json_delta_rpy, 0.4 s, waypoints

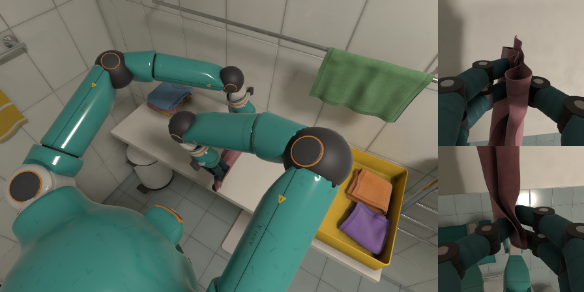R 372 1 1029, 21 -18 -96, 6 -98 20, 0, tips 0 -6 144, 12 8 145, -12 8 145. L 584 16 1018, 22 -19 -96, 6 -98 21, 0, tips 0 10 146, 12 -6 148, -12 -6 147. Base. Camera 70 -244 1667, 48 37 -79, 58 -81 -2

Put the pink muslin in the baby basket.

{"right": {"position": {"x": -0.4, "y": -0.4, "z": 0.2}, "thumb": {"thumb_x": 0.0, "thumb_y": 10.7, "thumb_z": -5.6}, "index": {"index_x": 0.0, "index_y": -7.8, "index_z": -3.2}, "middle": {"middle_x": 0.0, "middle_y": -8.7, "middle_z": -3.7}}, "left": {"position": {"x": -0.2, "y": -0.4, "z": 0.2}, "thumb": {"thumb_x": 0.0, "thumb_y": -18.7, "thumb_z": -8.9}, "index": {"index_x": 0.0, "index_y": 15.2, "index_z": -7.5}, "middle": {"middle_x": 0.0, "middle_y": 13.9, "middle_z": -6.6}}, "base": {"forward": 14.3, "left": -63.8, "turn_left": 0.0}}
